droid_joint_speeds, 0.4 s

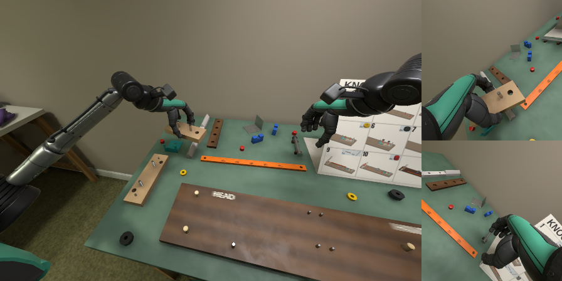R joints 99 63 -82 114 -109 68 -140, 533 -191 151, 0 0 -100, 97 25 0, 52, tips 15 13 124, 21 80 125, 4 80 125, -12 81 122, -28 83 110. L joints 50 54 -30 112 64 -74 28, 539 202 119, -2 -21 -98, -97 24 -4, 52, tips 15 -13 124, 23 -80 126, 6 -80 126, -10 -43 56, -22 -42 51. Torso joints 230. Base. Head 12 34. Camera 148 19 438, 72 17 -67, 21 -98 -3

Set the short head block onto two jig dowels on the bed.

[0.00, 0.00, 0.00, 0.00, 0.00, 0.00, 0.00, 0.45, 0.000, 0.000, 0.000, 0.000, 0.000, 0.000, 0.000, 0.000, 0.000, 0.000, 0.000, 0.000, 0.000, 0.000, 0.000, 0.00, -0.01, 0.04, -0.08, 0.47, -0.03, -0.69, 0.62, 0.000, 0.000, 0.000, 0.000, 0.000, 0.000, 0.000, 0.000, 0.000, 0.000, 0.000, 0.000, 0.000, 0.000, 0.000, 0.000, 0.000, 0.000, 0.000, 0.00, 0.00]
